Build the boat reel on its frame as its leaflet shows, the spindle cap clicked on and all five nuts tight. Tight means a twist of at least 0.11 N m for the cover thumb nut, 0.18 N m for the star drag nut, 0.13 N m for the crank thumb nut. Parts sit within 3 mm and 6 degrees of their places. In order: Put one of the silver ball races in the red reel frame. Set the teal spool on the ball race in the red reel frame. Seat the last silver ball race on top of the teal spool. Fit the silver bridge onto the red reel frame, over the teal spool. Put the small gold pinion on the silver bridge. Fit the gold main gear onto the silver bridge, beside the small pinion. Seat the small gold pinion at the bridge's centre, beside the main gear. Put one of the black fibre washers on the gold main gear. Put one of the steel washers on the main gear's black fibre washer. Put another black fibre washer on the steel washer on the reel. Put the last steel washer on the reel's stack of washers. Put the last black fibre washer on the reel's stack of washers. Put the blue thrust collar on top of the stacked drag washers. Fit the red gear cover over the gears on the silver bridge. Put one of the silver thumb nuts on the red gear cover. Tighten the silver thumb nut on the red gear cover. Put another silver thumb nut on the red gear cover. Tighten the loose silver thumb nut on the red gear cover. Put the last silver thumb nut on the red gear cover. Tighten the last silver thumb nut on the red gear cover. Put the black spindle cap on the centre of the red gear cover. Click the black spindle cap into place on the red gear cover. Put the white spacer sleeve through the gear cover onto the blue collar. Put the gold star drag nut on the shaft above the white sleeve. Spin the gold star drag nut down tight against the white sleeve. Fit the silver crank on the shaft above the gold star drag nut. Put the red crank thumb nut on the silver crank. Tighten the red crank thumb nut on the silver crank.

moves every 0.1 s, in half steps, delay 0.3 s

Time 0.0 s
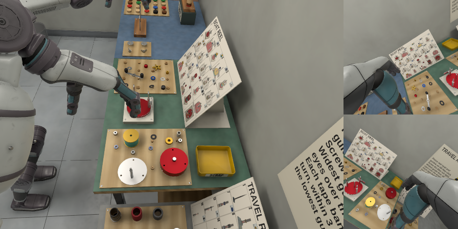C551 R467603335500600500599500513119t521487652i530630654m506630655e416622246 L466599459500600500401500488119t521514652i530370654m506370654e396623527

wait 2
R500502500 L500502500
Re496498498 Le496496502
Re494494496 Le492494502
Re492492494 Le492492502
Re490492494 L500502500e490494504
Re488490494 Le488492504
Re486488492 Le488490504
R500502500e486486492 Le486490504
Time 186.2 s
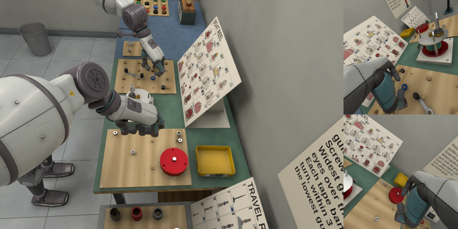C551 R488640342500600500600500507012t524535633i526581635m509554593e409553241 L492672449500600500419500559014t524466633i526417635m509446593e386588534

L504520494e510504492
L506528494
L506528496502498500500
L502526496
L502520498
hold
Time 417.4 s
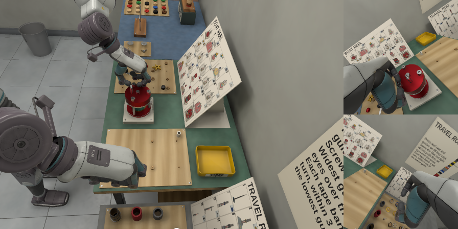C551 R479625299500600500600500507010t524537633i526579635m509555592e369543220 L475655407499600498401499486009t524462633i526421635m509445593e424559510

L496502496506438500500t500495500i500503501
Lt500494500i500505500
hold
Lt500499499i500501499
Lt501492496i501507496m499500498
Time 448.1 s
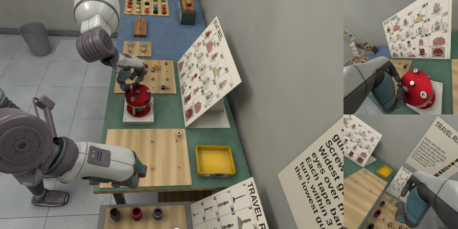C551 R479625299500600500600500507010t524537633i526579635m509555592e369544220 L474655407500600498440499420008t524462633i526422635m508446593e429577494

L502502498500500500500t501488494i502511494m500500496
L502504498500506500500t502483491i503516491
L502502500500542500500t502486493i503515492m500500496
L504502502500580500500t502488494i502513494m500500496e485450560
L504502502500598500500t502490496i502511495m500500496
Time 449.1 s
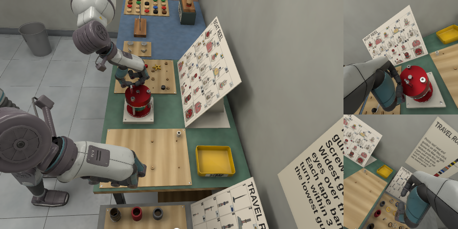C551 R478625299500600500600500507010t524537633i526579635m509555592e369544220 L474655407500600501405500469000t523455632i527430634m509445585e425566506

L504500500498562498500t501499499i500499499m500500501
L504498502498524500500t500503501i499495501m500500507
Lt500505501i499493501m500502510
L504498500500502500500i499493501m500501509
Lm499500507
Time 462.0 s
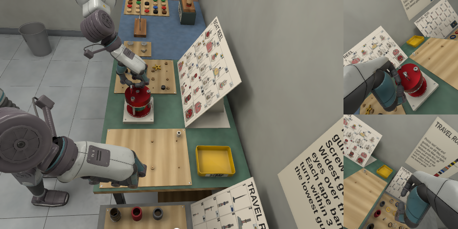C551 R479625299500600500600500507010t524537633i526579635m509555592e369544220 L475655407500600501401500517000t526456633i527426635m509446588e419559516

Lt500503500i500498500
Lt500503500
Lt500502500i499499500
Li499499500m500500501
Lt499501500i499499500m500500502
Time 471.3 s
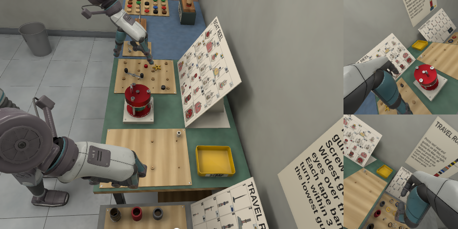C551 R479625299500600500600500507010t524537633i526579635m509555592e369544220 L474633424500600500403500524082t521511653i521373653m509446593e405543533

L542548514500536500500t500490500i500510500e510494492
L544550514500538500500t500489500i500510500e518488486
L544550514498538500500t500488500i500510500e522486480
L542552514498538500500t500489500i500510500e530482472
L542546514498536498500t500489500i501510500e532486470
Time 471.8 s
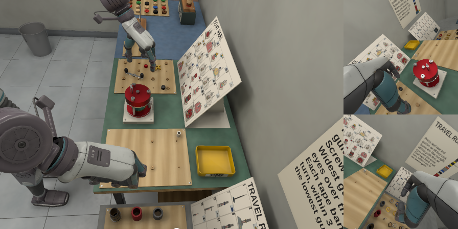C551 R479625299500600500600500507010t524537633i526579635m509555592e369544220 L482643427500600501411499547056t522495653i521392655m509446593e406544532

L540544514500532500500t500490500i501511500e530502472
L538542514500530500500t500491500i501511500e526514474
L536538512500530498500t500491500i500506500e516536482
L534538510500528498500t500495500e502566494
L530542512500528500500t501490498i502513497m500500498e494592498
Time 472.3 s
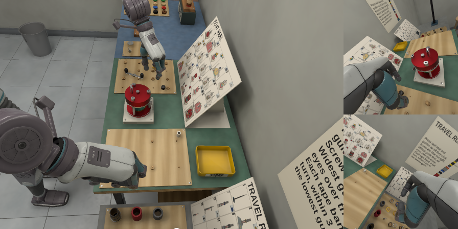C551 R479625299500600500600500507010t524537633i526579635m509555592e369544220 L493656430499600501431499573031t522479653i522408655m509446593e413541525

L534542514500530500500t500501500i500503500m499500500e494594490
L530534512500528500500t500499500e500572484
L520526506498520500500t500497500i500501500m500500501e502546484
L510516502498510498500t501483497i502515496m500500497
L506504500500504498500t500499500i500498500m500500501
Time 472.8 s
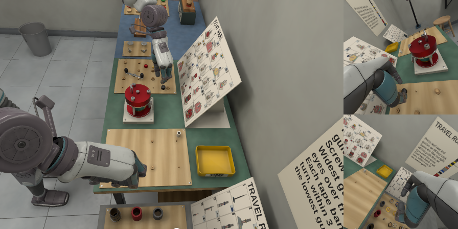C551 R479625299500600500600500507010t524537633i526579635m509555592e369544220 L502666433500600501453499588017t522470653i523419654m508446592e415558521

Lt499503501m500500501
hold
hold
hold
L500510498
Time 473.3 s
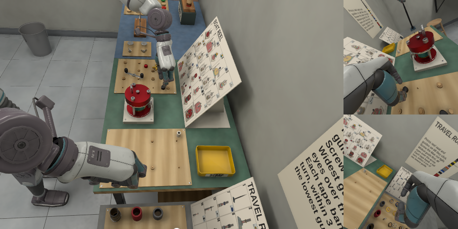C551 R479625299500600500600500507010t524537633i526579635m509555592e369543220 L504669433500600500460500592015t521467653i523417654m508446593e415565519

L502520496
L502528494
L504530496
L502526498
L500518498
L500508500
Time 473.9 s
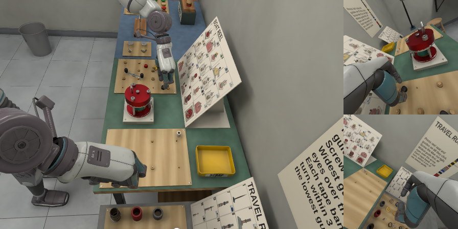C551 R479625299500600500600500507010t524537633i526579635m509555592e369543220 L505672433500600500460500592017t521468653i523416655m509446593e416567517

hold
hold
L500502500t500495500i500503500
Lt500494500i500504500
Lt500494500i500504500
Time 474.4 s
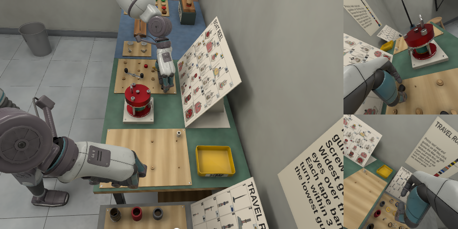C551 R479625299500600500600500507010t524537633i526579635m509555592e369543220 L505676432500600500460500592017t521468653i523416655m509446593e416570516

Lt500495500i500505500
Lt500496500i501505500
Lt500496500i501505500
Lt500496500i501506500
Lt500495500i501506500
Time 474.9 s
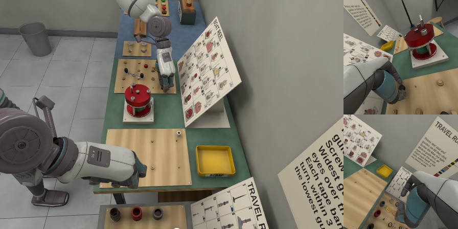C551 R479625299500600500600500507010t524537633i526579635m509555592e369543220 L505676432500600500460500591008t521461653i523419655m509446593e416570516

Lt500498499i500504499
Lt501494497i501508497m500500497
Lt501489496i502512496m500501496
hold
Lm500500496
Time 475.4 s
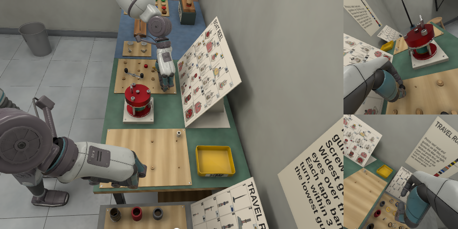C551 R479625299500600500600500507010t524537633i526579635m509555592e369543220 L505676432500600500460500591004t521459654i523423656m509446593e416570516

L500494502m500500496
L500484500m500500496
L496466494m500500496e504472508
L488452482500504500500e504462508
L480438468500508500500m500500496e504458508
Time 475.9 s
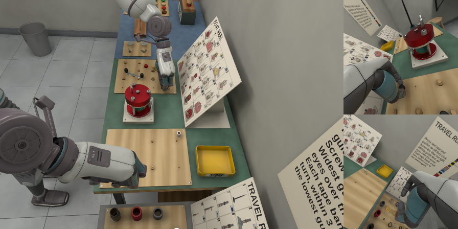C551 R479625299500600500600500507010t524537633i526579635m509555592e369544220 L505676432500600500460500591003t521458653i524424655m509446587e416570516

L470426456500512500500e504454508
L464420448500514502500t502489497m500500497
L462418444500514502500
L460420442500514502500m500499498
L457426438500514502500e510456496
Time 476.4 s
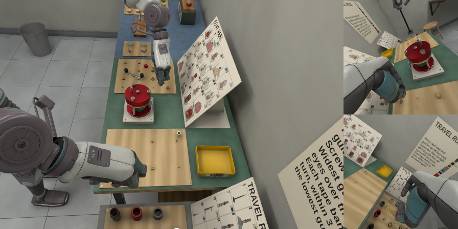C551 R479625299500600500600500507010t524537633i526579635m509555592e369544220 L500660425501600500466500594003t521458653i524424655m509446581e417560519

L453444432500514500500e516462488
L449472426500514502500e520478480
L449494430500512502500e520492476
L459498440498510502500e518496478
L474500460498506500500
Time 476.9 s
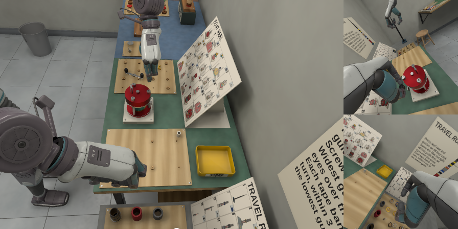C551 R479625299500600500600500507010t524537633i526579635m509555592e369544220 L488642409501600501478499597003t522458653i524424655m509445579e419549518

L484510478500504500500
L492510492
L498506498
L500502500498500502500
hold
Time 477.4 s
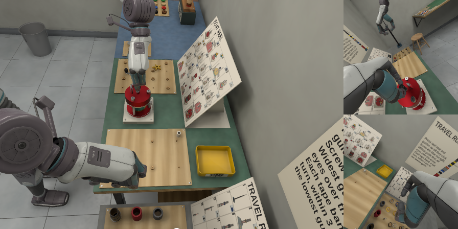C551 R479625299500600500600500507010t524537633i526579635m509555592e369544220 L480643398501600501484499599003t522458653i524424655m509445579e423547513

hold
hold
L500506498
L498510496
L498516498
L500518500
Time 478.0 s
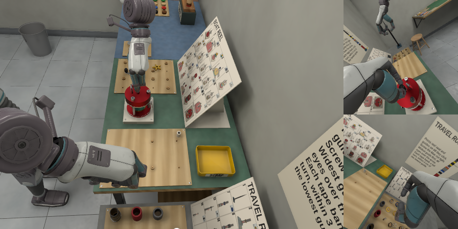C551 R479625299500600500600500507010t524537633i526579635m509555592e369544220 L480643397500600500484500599003t522458653i524424655m509445579e423548513

L500516500
L500512500
hold
hold
hold
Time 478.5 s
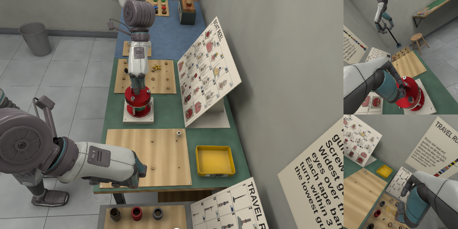C551 R479625299500600500600500507010t524537633i526579635m509555592e369544220 L480647397500600500484500599003t522458653i524424655m509445579e423551512

hold
L500504500t503480494i502519494m500499501
L500508500t503481494i503518494m500500501
Lt501494498i501506498
Lt500501500i501499500m500500499
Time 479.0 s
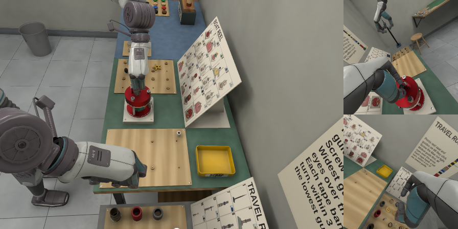C551 R479625299500600500600500507010t524537633i526579635m509555592e369544220 L480648397500600500484500599003t522458653i524424655m509445579e423551512

Lt500502500i500499500m500500499
Li500499500
Lt500501500i500499500
Lt500503500i499497500
Lt500504500i499496500
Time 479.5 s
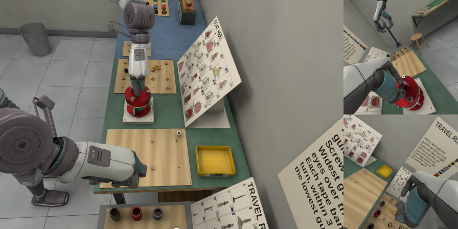C551 R479625299500600500600500507010t524537633i526579635m509555592e369544220 L480649397500600500484500599005t522460653i524423655m509445579e424552512

Lt500504500i499497500m500501502
Lm500501507
Lm500502509
L500494500t500501500m500500510
L500486498
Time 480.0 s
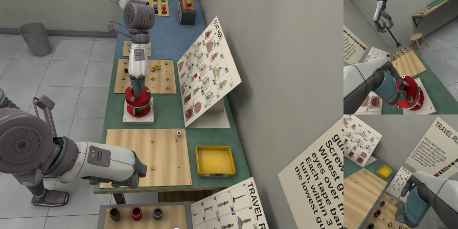C551 R479625299500600500600500507010t524537633i526579635m509555592e369544220 L480649397500600500484500599011t521464653i523419655m509445579e424552512

L500480498m500499504
L500478500m500499502e502480500
L502482500e502482500
L502486500m500500501e500490500
Le500498500
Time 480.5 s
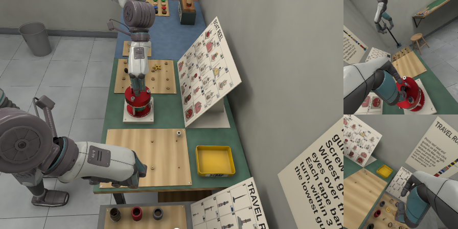C551 R479625299500600500600500507010t524537633i526579635m509555592e369544220 L480647397500600500484500599012t521465653i523418655m509446591e423551512

hold
hold
hold
Lt500499500i500502500
Lt500496500i500506500
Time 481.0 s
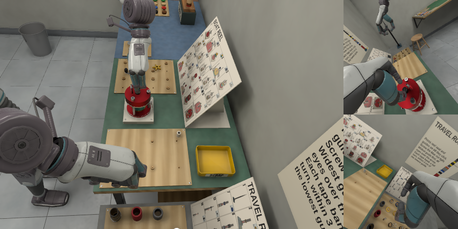C551 R479625299500600500600500507010t524537633i526579635m509555592e369544220 L480643397500600500484500599013t521465653i523418655m509446593e424548513

hold
Lt500496500i501506500
Lt500497500i501506500
Lt500497500i501506500
Lt500497500i501506500
Lt500496500i501506500
